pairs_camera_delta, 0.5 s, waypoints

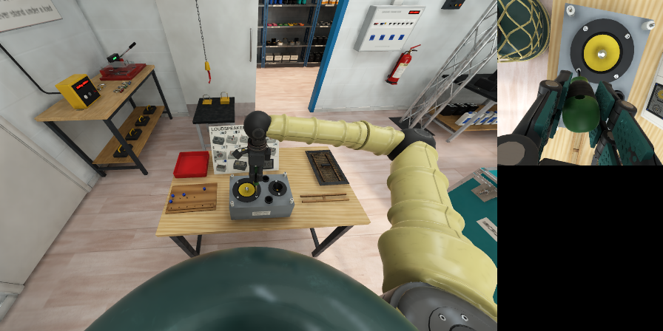R 30 33 675, 1 67 74, 7 -74 67, 30. Base. Head -5 48. Camera 836, 0 -67 -74

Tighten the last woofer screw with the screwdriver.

position x=+0 y=+0 z=+3 rotation rx=+0.2 ry=+13.7 rz=+15.5 grip=-30 | base forward=+0 left=+0 turn_left=+0.0 | head pan=+0.1 tilt=+0.0
